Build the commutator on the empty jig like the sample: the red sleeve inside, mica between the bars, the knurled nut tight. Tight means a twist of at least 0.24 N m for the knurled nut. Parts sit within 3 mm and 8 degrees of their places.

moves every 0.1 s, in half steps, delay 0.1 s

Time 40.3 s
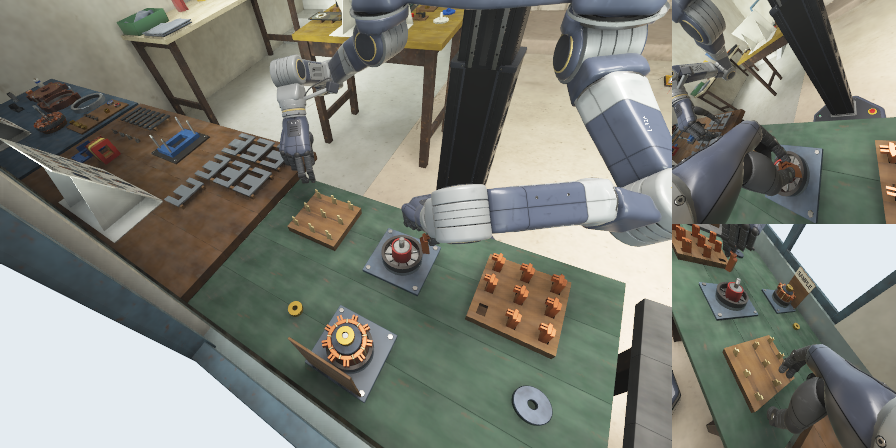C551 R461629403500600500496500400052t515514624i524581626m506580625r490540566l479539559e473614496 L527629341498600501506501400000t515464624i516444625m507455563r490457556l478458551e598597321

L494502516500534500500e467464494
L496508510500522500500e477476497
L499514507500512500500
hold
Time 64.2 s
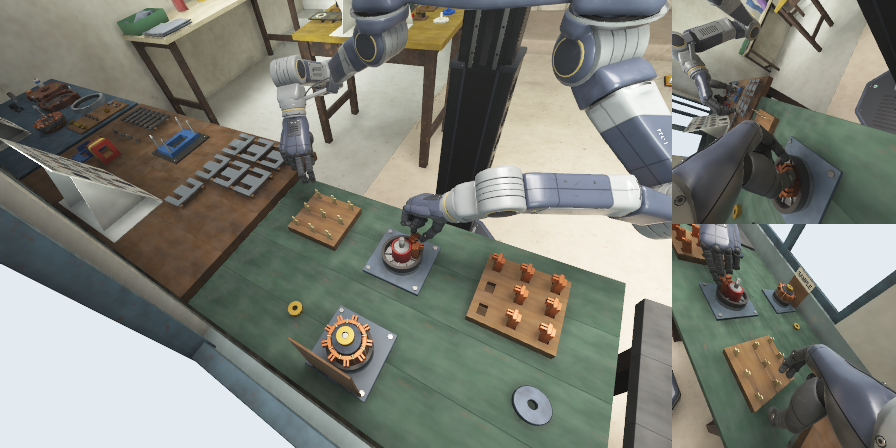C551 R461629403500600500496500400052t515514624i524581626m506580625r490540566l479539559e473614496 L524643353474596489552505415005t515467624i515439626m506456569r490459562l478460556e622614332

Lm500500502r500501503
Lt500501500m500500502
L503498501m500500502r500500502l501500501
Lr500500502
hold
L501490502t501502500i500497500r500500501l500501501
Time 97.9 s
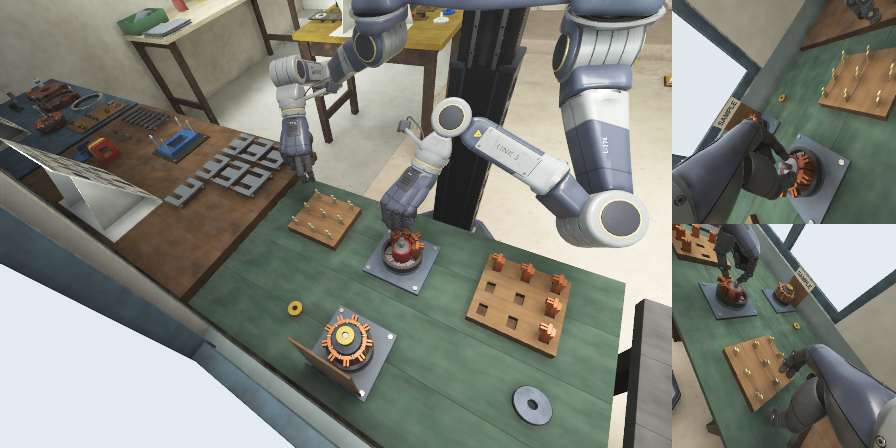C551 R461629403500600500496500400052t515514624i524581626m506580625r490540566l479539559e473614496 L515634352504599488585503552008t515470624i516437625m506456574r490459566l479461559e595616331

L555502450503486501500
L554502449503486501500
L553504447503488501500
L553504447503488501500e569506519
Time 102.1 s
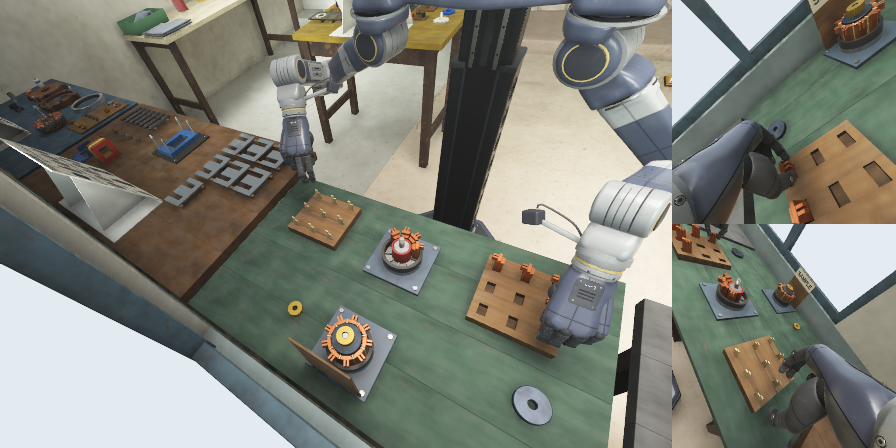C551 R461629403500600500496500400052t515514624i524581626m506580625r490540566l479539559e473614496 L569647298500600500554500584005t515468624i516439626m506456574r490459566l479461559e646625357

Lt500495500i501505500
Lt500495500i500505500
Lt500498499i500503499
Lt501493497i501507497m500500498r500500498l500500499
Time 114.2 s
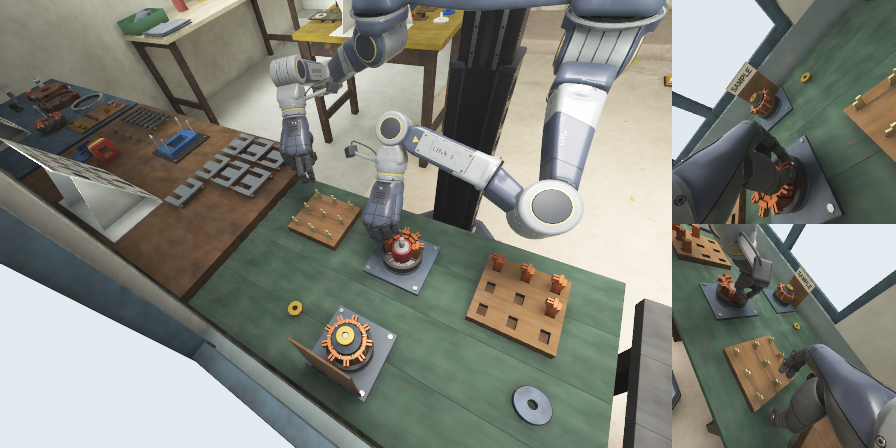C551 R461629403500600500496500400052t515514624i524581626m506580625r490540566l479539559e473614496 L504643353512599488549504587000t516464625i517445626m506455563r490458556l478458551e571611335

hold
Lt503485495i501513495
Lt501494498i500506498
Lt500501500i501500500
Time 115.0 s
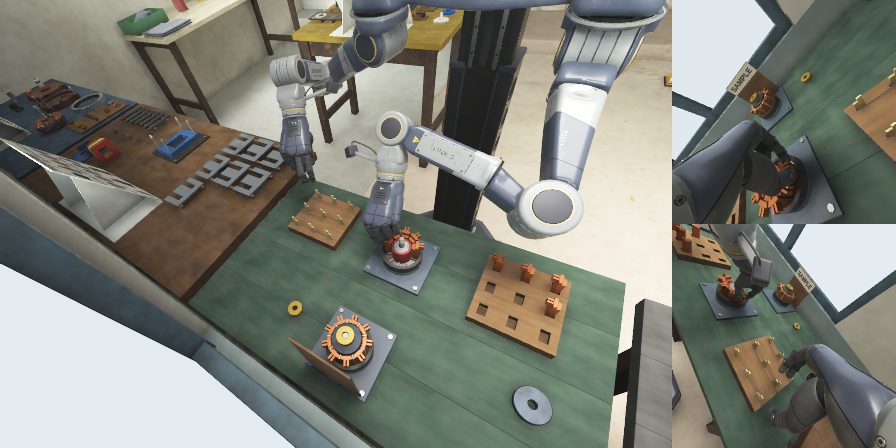C551 R461629403500600500496500400052t515514624i524581626m506580625r490540566l479539559e473614496 L504643353512599488549504587004t516467625i517442626m506455563r490458556l478458551e571611335

Lt500501500i500497500m500502503r500500503l500501503
Lt500499500i499499500m500501504r500501504
Lt499499500m500501507r500503504l501502506
Lr500501505
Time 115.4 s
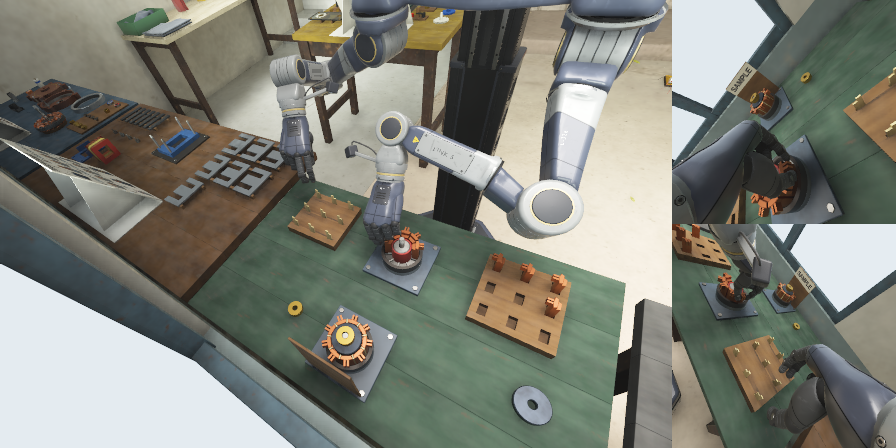C551 R461629403500600500496500400052t515514624i524581626m506580625r490540566l479539559e473614496 L504643353512599488549504587007t516469625i516438626m506456566r490459559l478459554e571611336

L501496502i499500499m500500503r500501504l500500503
L501494502m500500502r500499503l500500502
Lm500500502r500500502l500500502
Lm500500502r500500502
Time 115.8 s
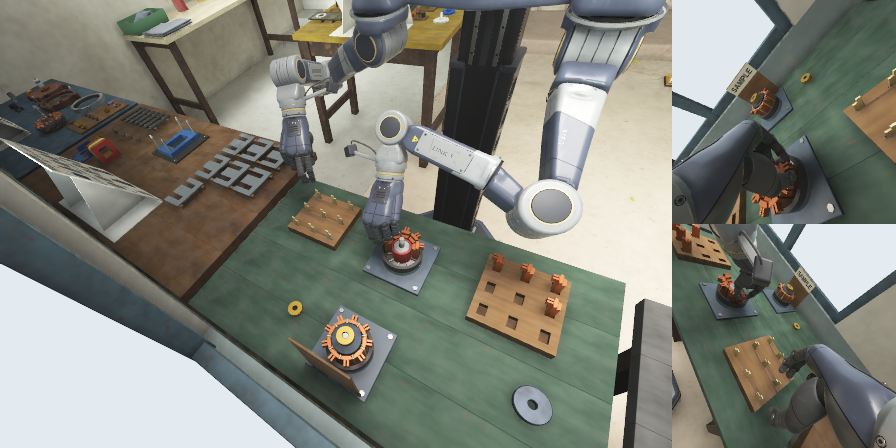C551 R461629403500600500496500400052t515514624i524581626m506581625r490540566l479539559e473614496 L504643353512599488549504587006t515468625i516439625m506456571r490460564l479460558e571611336

L503498501m500500502
Lm500500502
Lt500502499i500498500
L503486501m500500501e498486494
L503470501500502500500t500502500
L515464494503506501500
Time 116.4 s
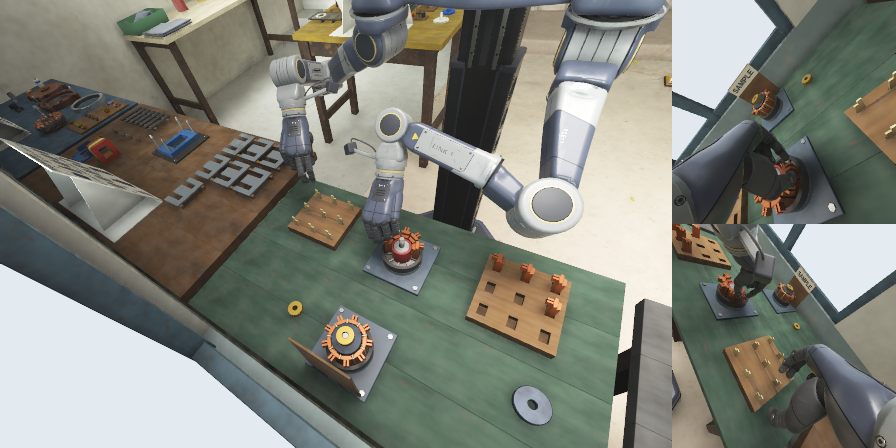C551 R461629403500600500496500400052t515514624i524581626m506580625r490540566l479539559e473614496 L504640353512599488549504587008t515470624i516437625m507456574r490460566l479460559e571610335

L530464483503510501500
L547474471
L559490466502502504500
L565500464503500503500e580512479
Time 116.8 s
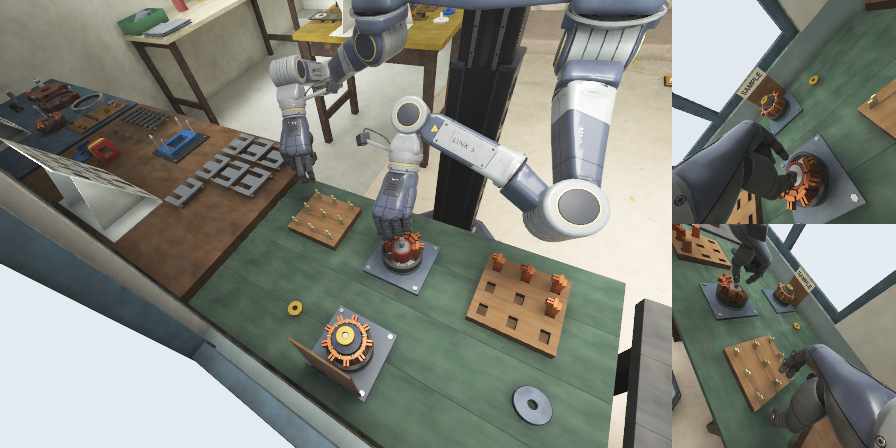C551 R461629403500600500496500400052t515514624i524581626m506581625r490540566l479539559e473614496 L511634349511599489553504584009t515471624i516437625m507456574r490460566l479460559e577608331

L567502463503500503500
L565502464503500503500
L563502464e585510494
L564502466503500501500
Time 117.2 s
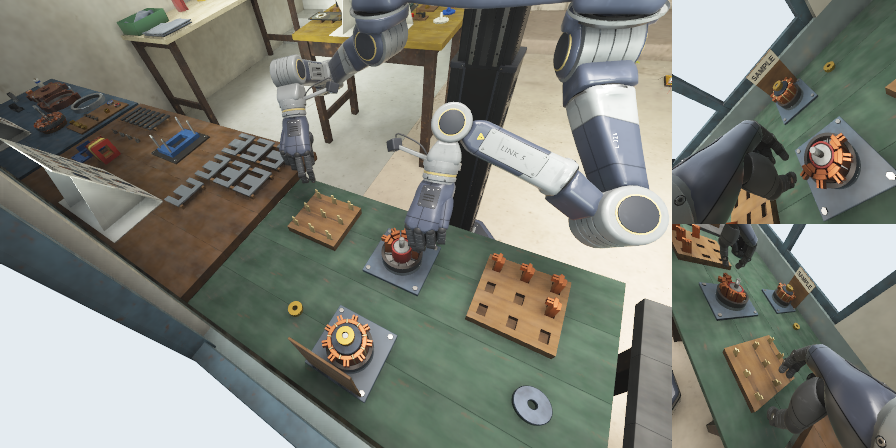C551 R461629403500600500496500400052t515514624i524581626m506581625r490540566l479539559e473614496 L525635340508599492553503584009t515471624i516437625m507456574r490460566l479460559e595611328

L566504465503500503500
L568504465503500503500e597506513
L567502463
L565500464503500501500
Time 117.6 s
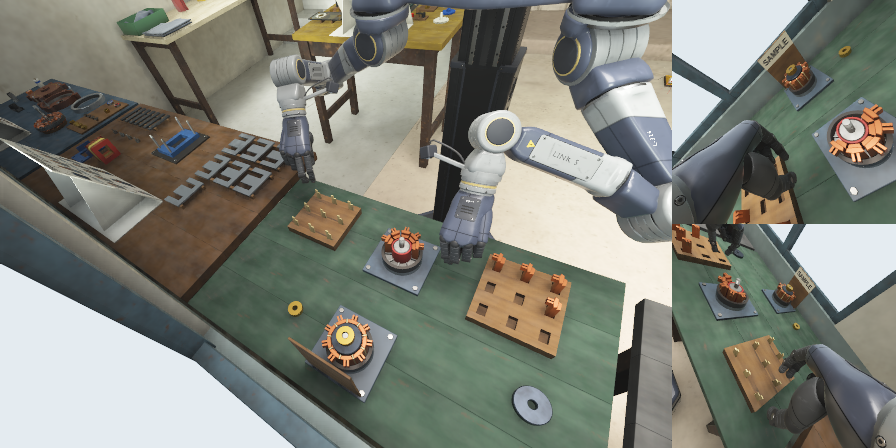C551 R461629403500600500496500400052t515514624i524581626m506580625r490540566l479539559e473614496 L539636332506600494553502584009t515471624i516437625m507456574r490460566l479460559e616613330

L563500464503500503500
L563500464503500503500e588498543
L561500465503500503500
L564500466502500504500
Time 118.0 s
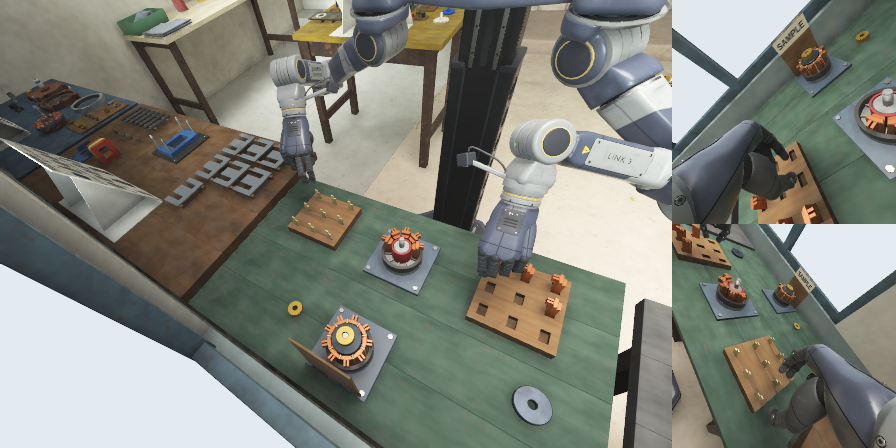C551 R461629403500600500496500400052t515514624i524581626m506580625r490540566l479539559e473614496 L553636324504600496554501584009t515471624i516437625m507456574r490460566l479460559e636613338

L566500465502500504500e572496556
L566500465503500503500
L566502465
L564506466503500503500
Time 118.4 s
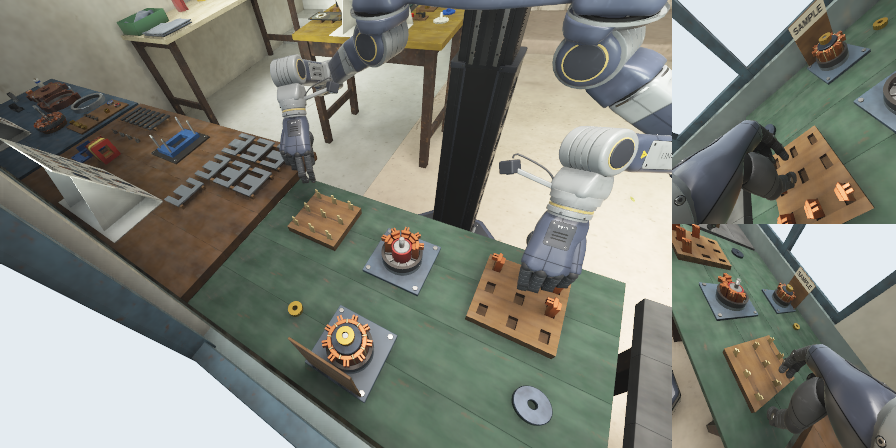C551 R461629403500600500496500400052t515514624i524581626m506580625r490540566l479539559e473614496 L567636316502600498554500584009t515471624i516437625m507456574r490460566l479460559e652613350

L559514466
L538524477e522502541
L512530493
L500522500
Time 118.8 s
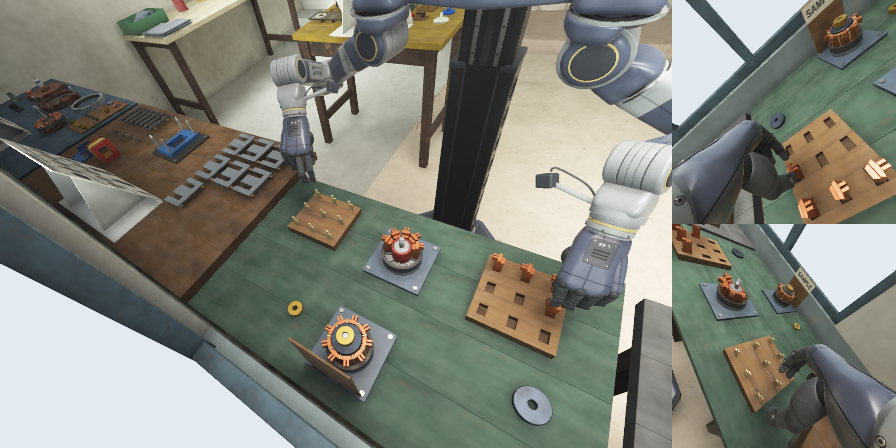C551 R461629403500600500496500400052t515514624i524581626m506581625r490540566l479539559e473614496 L577640310501600500554500584009t515471624i516437625m507456574r490460566l479460559e660613362

hold
hold
hold
hold
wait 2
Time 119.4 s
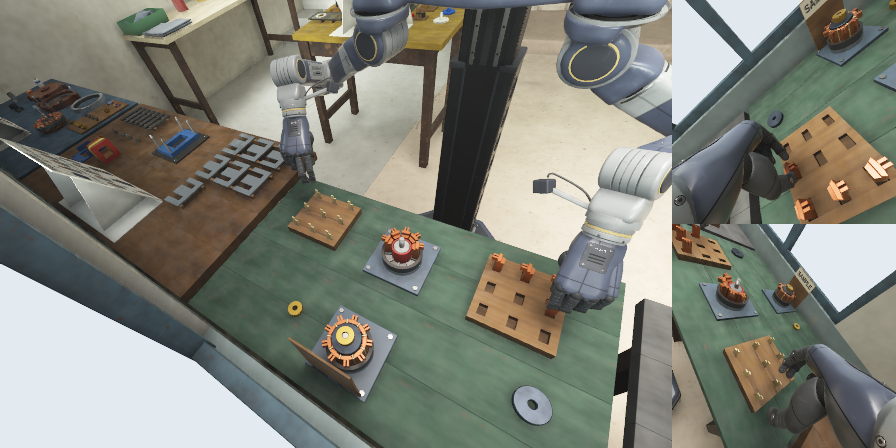C551 R461629403500600500496500400052t515514624i524581626m506580625r490540566l479539559e473614496 L577642310501600500554500584009t515471624i516437625m507456574r490460566l479460559e659614363

hold
L498502501
L496508500
L497514499
L500516500
L503514501
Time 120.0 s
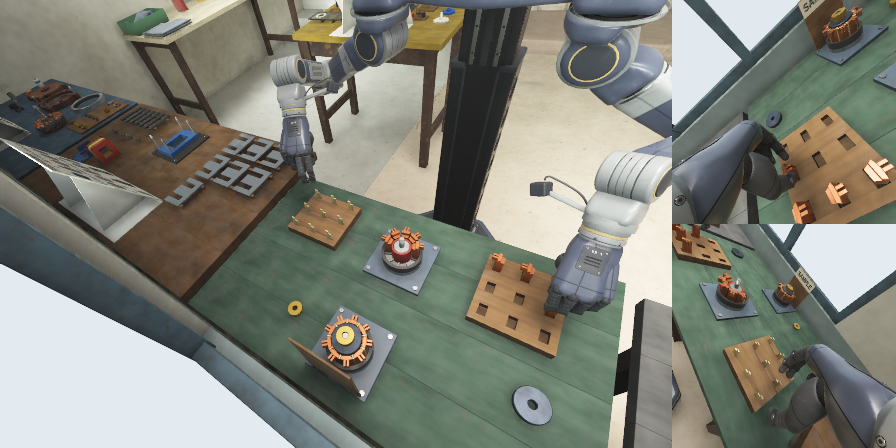C551 R461629403500600500496500400052t515514624i524581626m506580625r490540566l479539559e473614496 L576644310501600500554500584009t515471624i516437625m507456574r490460566l479460559e659615363

L501508502
L500504500
hold
hold
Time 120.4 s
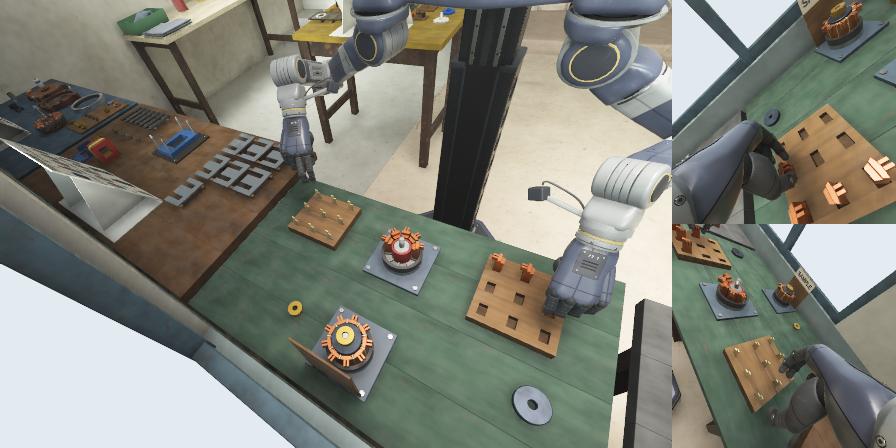C551 R461629403500600500496500400052t515514624i524581626m506580625r490540566l479539559e473614496 L576646310501600500554500584009t515471624i516437625m507456574r490460566l479460559e659616364

hold
Lt500494500i500504500
hold
Lt500494500i500504500
Lt500495500i500504500
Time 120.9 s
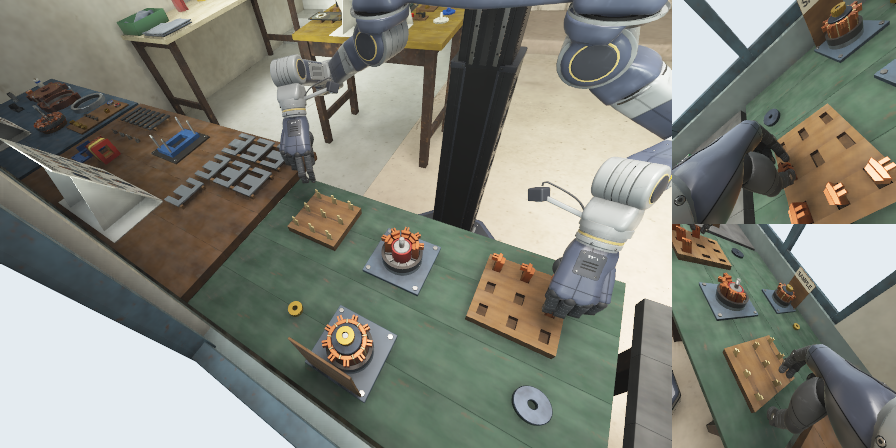C551 R461629403500600500496500400052t515514624i524581626m506581625r490540566l479539559e473614496 L576647310501600500554500584003t515466625i516440625m507456574r490460566l479460559e659616364

Lt500495500i500504501
Lt500499499i500501500
Lt501494498i501506498
Lt501488496i502511495m500500497r500500497l500500498
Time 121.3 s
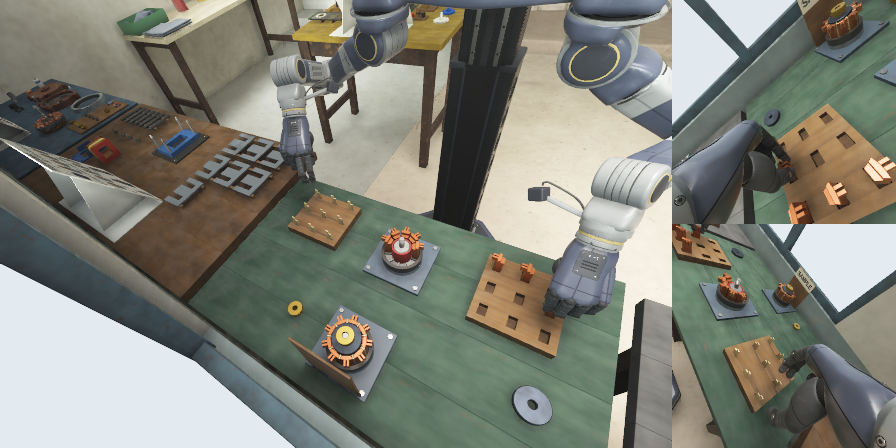C551 R461629403500600500496500400052t515514624i524581626m506581625r490540566l479539559e473614496 L576646310501600500554500584000t515464625i516442626m507456574r490460566l479460559e659616364

Lt502484494i503515494
Lm500500497r500500497l501500497
Lt501484494m500500497r500500497
Li502515494m500500497l501499498
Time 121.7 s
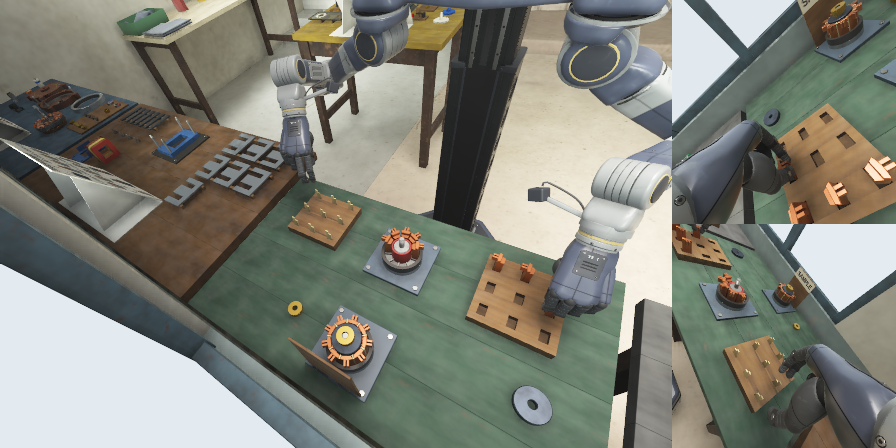C551 R461629403500600500496500400052t515514624i524581626m506580625r490540566l479539559e473614496 L576647310501600500554500584000t515462624i517443625m507456571r490460562l479460557e659616364

Lt502485495m500500497r500500497l500500498
hold
Lm500500497r500499497l500500498
L501498502
L501494502m500500497r500499498l500499498
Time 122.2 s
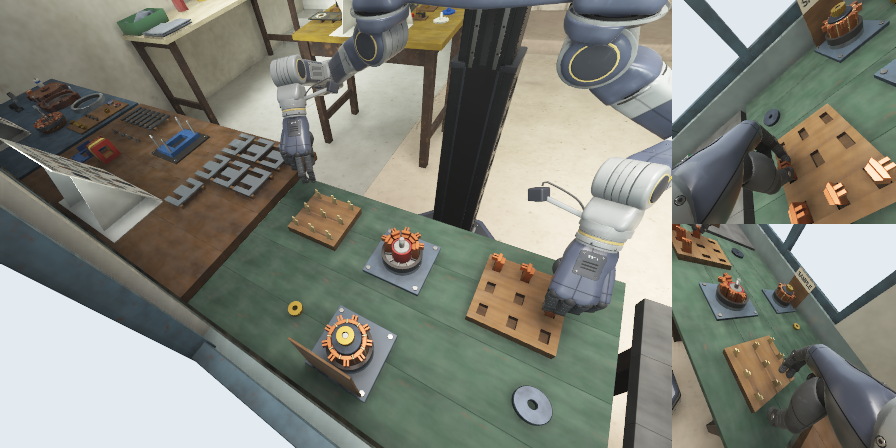C551 R461629403500600500496500400052t515514624i524581626m506580625r490540566l479539559e473614496 L576647310501600500554500584000t514462624i516443625m507456567r490460559l479460554e658616364

L501488502
L501480502m500499498r500499498l500499498
L503466501501492502500
L503448501501480502500
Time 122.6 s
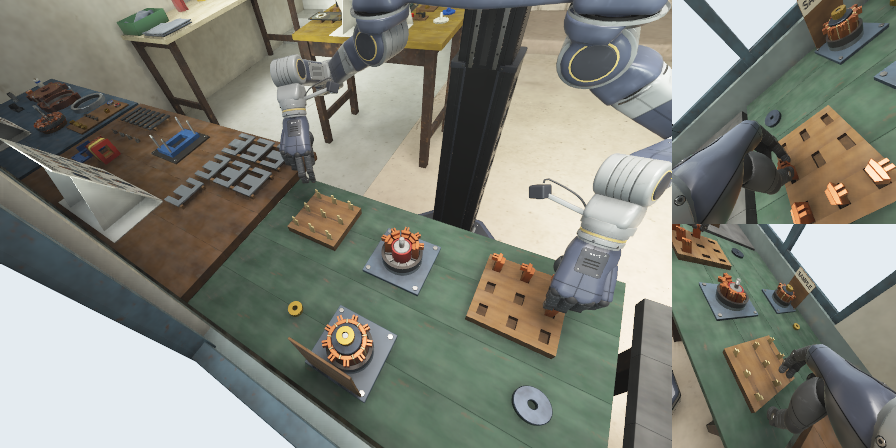C551 R461629403500600500496500400052t515514624i524581626m506580625r490540566l479539559e473614496 L576644310501600500554500584000t514462624i516443625m507456564r490459557l478459552e659615363

L497438503500474500500t503484494m500500499r499499500l500499500e484478448
L487440505499472498500
L472458512499476498500
L454480520499484498500
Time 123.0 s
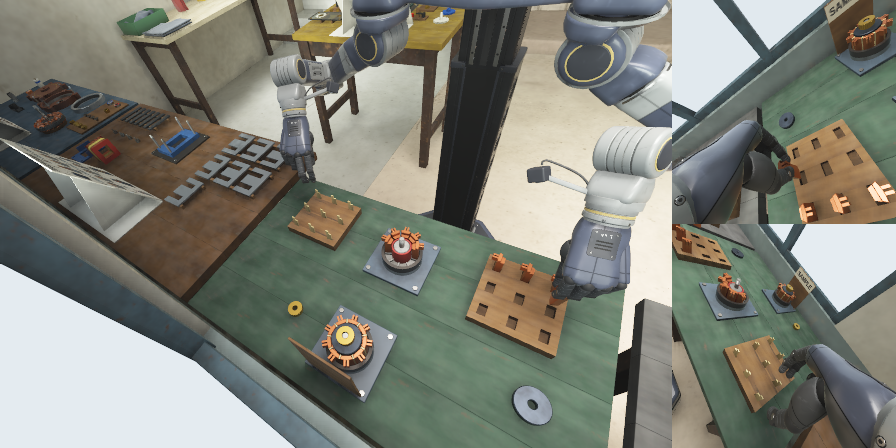C551 R461629403500600500496500400052t515514624i524581626m506580625r490540566l479539559e473614496 L575632310500600500538500593000t515462624i516443625m507455563r490458556l478458551e655612353

L443492524499490498500e441488434
L441496525498492496500
L441496525498492496500
L442496522499492498500
